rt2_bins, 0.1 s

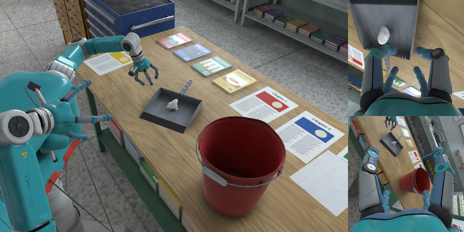R 317 -82 475, 28 85 -44, 96 -28 8, 126, tips 0 -73 123, 72 0 123, 0 72 123, -72 0 123. L 305 559 139, 34 6 -94, -81 -49 -32, 55, tips 0 34 123, 34 0 123, 0 -34 123, -34 0 123. Camera 646 -611 964, -14 74 -66, 98 18 0

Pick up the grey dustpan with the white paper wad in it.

0 128 128 128 128 128 128 0 128 128 128 128 128 128 128 128 128 128 128 128 129 131 118 135 129 129 143 128 128 128 128 128 128 128 128 128 128 128 128
